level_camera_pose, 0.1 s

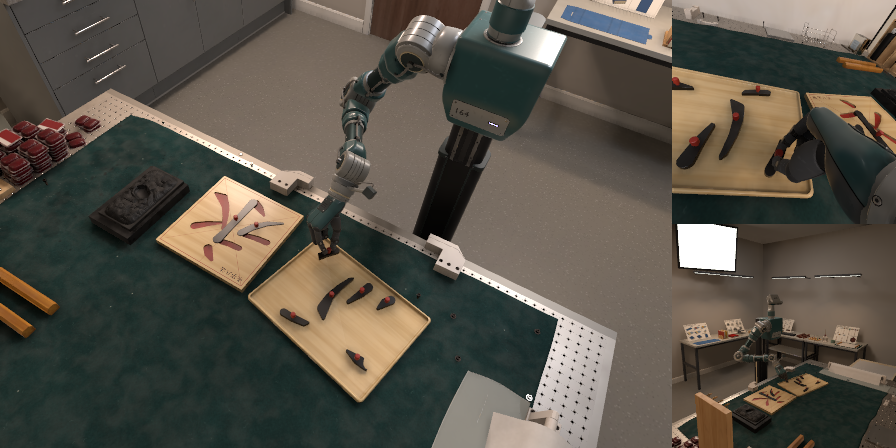R 41 953 670, 15 92 -36, -86 -7 -51, 2, tips 15 33 124, 16 56 126, 7 44 67, -10 41 60, -21 40 54. Base. Camera 1811, 5 78 62, 100 -7 0
R510738418515592464414493449002t500500500i500500500m500500500r500500500l500500500 B500500500

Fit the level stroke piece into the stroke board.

R510735417515592464414493449000t501506499i501493498l501500500
